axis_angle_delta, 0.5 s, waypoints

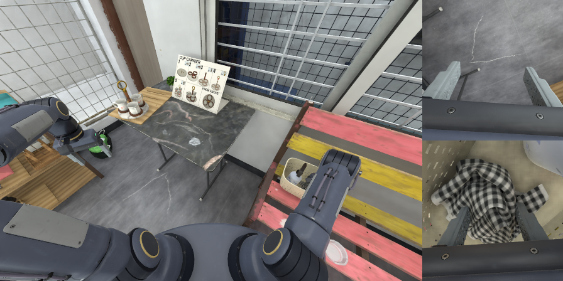R 406 -618 36, 0 0 -100, 99 17 0, 60. L 372 456 437, 0 0 -100, -42 91 0, 84. Base. Head 0 48. Camera 51 -1 898, 67 0 -75, 0 -100 0

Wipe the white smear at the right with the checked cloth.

right position: 0.0 0.0 0.0; rotation: 0.46 0.87 0.16 0.1; gripper: 4.0
left position: 0.0 0.0 0.0; rotation: -0.45 -0.68 -0.59 0.1
base: 0.0 0.0 0.0
head: 0.1 0.0
